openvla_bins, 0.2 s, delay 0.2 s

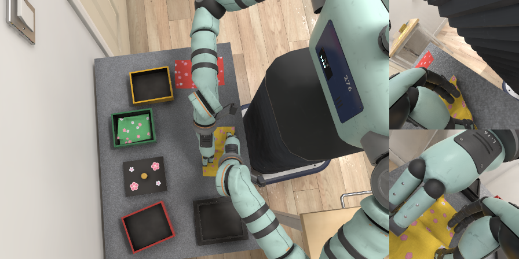R 41 64 900, 2 21 98, -3 98 -21, 36, tips 12 16 104, 18 63 106, 3 64 105. L 110 64 898, 1 21 98, -2 98 -21, 36, tips 13 -15 104, 18 -64 105, 4 -64 105. Base. Camera 918, -2 -21 -98

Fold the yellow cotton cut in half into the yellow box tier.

128 129 131 128 128 128 113 128 128 128 128 128 128 128 128 128 127 129 131 128 128 128 114 128 128 128 128 128 128 128 128 128 128 128 128
